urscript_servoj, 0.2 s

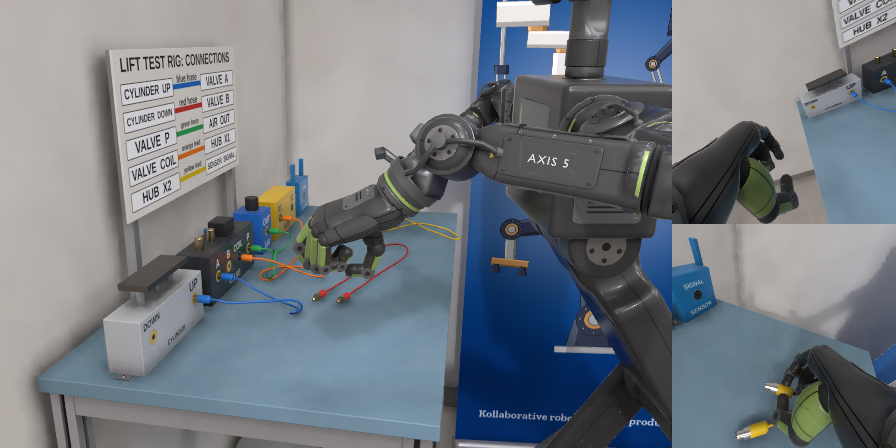R joints 89 97 -123 130 -153 84 -21, 309 -506 31, 41 -7 -91, -19 -98 -1, 2, tips 18 34 106, 19 58 108, 6 44 66, -10 42 59, -21 41 53. L joints 61 93 -56 124 76 -50 42, 435 344 201, 13 -21 -97, -99 0 -14, 12, tips 17 -28 106, 17 -66 108, 7 -44 74, -10 -40 66, -21 -39 60. Torso joints 448. Base. Camera 427 1065 487, 1 -96 -29, -100 -1 0
servoj([1.5579, 1.6892, -2.1497, 2.2693, -2.6761, 1.4681, -0.3597]) # right
rq_move(250) # right
set_thumb([0.018, 0.034, 0.106]) # right
set_index([0.019, 0.058, 0.108]) # right
set_middle([0.006, 0.044, 0.066]) # right
set_ring([-0.010, 0.042, 0.059]) # right
set_little([-0.021, 0.041, 0.053]) # right
servoj([1.0702, 1.6149, -0.9849, 2.1683, 1.3224, -0.8754, 0.7273]) # left
rq_move(224) # left
set_thumb([0.017, -0.028, 0.106]) # left
set_index([0.017, -0.066, 0.108]) # left
set_middle([0.007, -0.044, 0.074]) # left
set_ring([-0.010, -0.040, 0.066]) # left
set_little([-0.021, -0.039, 0.060]) # left
set_torso([0.448])
set_base([0.000, 0.000, 0.0000])

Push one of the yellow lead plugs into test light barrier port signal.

servoj([1.6067, 1.7329, -2.0622, 2.2111, -2.5574, 1.4171, -0.4948]) # right
rq_move(255) # right
set_thumb([0.019, 0.043, 0.102]) # right
set_index([0.020, 0.049, 0.103]) # right
set_middle([0.006, 0.044, 0.064]) # right
set_ring([-0.010, 0.042, 0.057]) # right
set_little([-0.021, 0.041, 0.052]) # right
set_thumb([0.017, -0.027, 0.106]) # left
set_middle([0.006, -0.044, 0.073]) # left
set_little([-0.021, -0.039, 0.059]) # left
set_base([0.000, 0.000, -0.0005])
